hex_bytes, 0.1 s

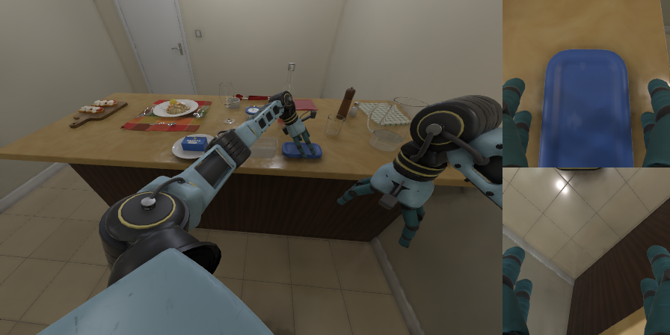R 276 329 211, 0 100 0, -64 0 77, 112, tips 19 -66 131, 19 66 131, -19 66 131, -19 -66 131. L 237 412 608, 59 81 -5, -9 0 -100, 112, tips 19 67 132, 19 -66 131, -19 -66 131, -19 66 131. Camera 458, 0 67 74, 100 0 0

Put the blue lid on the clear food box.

8008008008008008000008008008008008008008008008008008008007E57F9818800800800000800800800800800800800800800800800800
